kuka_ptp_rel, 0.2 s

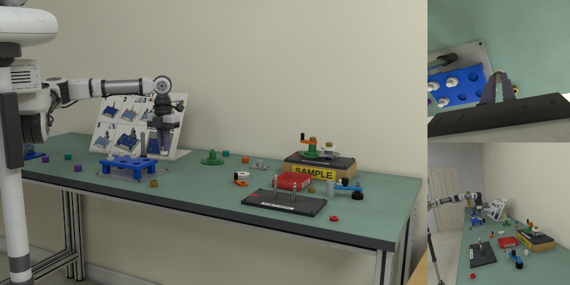R joints -53 97 87 97 83 92 122, 767 35 114, 1 0 -100, 22 -97 0, 14. Torso joints 640. Base. Camera -367 -1213 500, 73 65 -21, 66 -75 1

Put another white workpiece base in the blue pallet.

PTP_REL {A1 -6.27, A2 -0.12, A3 -0.67, A4 6.55, A5 -0.28, A6 -0.20, A7 -0.31}
GRIP(9.1)
